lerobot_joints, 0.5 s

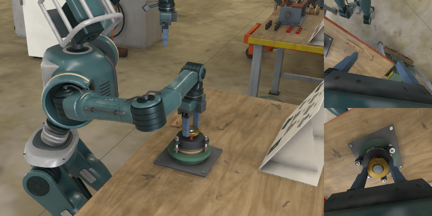R joints 103 36 -92 105 -79 92 -81, 432 -124 116, 0 0 -100, 50 86 0, 59. L joints -1 126 29 109 133 -99 33, 326 328 295, 0 0 -100, 0 100 0, 110. Torso joints 325. Base. Camera 371 -1418 822, -3 90 -44, 100 4 2
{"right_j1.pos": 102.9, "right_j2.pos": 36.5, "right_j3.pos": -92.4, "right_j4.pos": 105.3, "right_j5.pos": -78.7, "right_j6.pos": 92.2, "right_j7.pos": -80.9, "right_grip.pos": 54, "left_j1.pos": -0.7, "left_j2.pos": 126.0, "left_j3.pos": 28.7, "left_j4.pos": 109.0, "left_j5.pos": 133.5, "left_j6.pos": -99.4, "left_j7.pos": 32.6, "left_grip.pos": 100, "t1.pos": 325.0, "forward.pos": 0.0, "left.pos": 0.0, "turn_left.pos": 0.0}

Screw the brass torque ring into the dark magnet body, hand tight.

{"right_j1.pos": 106.4, "right_j2.pos": 36.2, "right_j3.pos": -96.7, "right_j4.pos": 105.3, "right_j5.pos": -76.3, "right_j6.pos": 89.4, "right_j7.pos": -14.5, "right_grip.pos": 45, "left_j1.pos": -0.7, "left_j2.pos": 126.0, "left_j3.pos": 28.7, "left_j4.pos": 109.0, "left_j5.pos": 133.5, "left_j6.pos": -99.5, "left_j7.pos": 32.6, "left_grip.pos": 100, "t1.pos": 324.9, "forward.pos": -0.1, "left.pos": 0.0, "turn_left.pos": 0.0}
